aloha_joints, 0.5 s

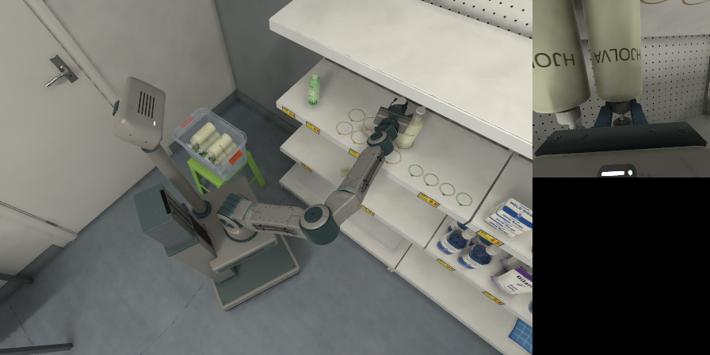R joints 56 58 85 88 -5 5 -53, 779 23 1057, 83 55 -11, -55 83 1, 28. Torso joints 330. Base. Camera 83 -446 1890, 13 45 -88, 90 -43 -9
[0.972, 1.010, 1.482, 1.531, -0.087, 0.086, -0.917, 0.25, 0.330, 0.000, 0.000, 0.000]

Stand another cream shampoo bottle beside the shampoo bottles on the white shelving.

[1.019, 1.005, 1.507, 1.572, -0.085, 0.084, -0.916, 0.37, 0.330, 0.000, 0.000, 0.000]
